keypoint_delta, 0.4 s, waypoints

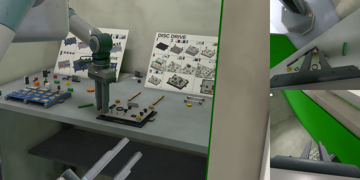R -9 343 620, 64 -46 61, 69 69 -21, 30. L -123 471 1185, 0 100 0, -63 0 78, 29. Base. Camera 512, 0 31 95, 100 -1 0

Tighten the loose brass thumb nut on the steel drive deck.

L500500501482501453517501545 B500500500
